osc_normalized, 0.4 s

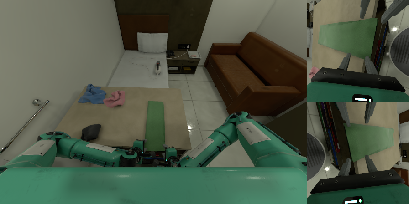R 303 -66 845, 64 22 -74, 76 -3 65, 46. L 333 54 845, 57 -25 -78, -80 4 -60, 46. Base. Head 0 50. Camera 131 0 1507, 64 0 -77, 0 -100 0

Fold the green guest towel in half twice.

[-0.019, 0.030, -0.146, 0.005, -0.054, 0.001, 0.16, -0.150, -0.025, -0.151, -0.032, -0.136, -0.001, 0.16, 0.000, 0.000, 0.000, 0.000, 0.000]
